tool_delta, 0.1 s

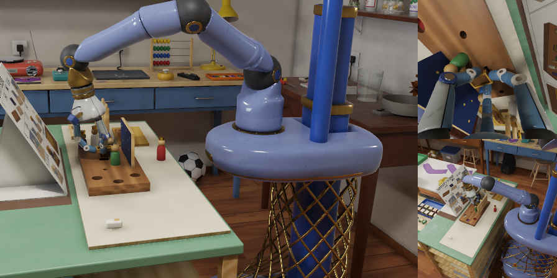R -287 454 1368, 20 98 6, -73 11 67, 21, tips 0 -22 147, 10 6 144, -19 11 147. Base. Camera 521, 1 29 96, 100 -4 0

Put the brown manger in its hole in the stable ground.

R501501501500500500485t500509496i499499499m510488494
